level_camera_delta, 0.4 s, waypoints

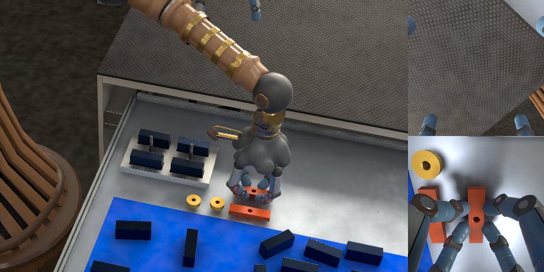R 209 1124 1056, 0 100 0, 83 0 56, 30, tips 0 -25 178, 25 1 178, 1 24 178, -24 -1 178. L 94 871 1423, 0 100 0, -33 0 -94, 195, tips 0 110 179, 110 0 179, 0 -110 179, -110 0 179. Camera 1147, 6 68 74, 100 -8 0

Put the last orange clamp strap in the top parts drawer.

R500500500500500500506t500497500i503500500m500502500r497500500 L500500500500500500500
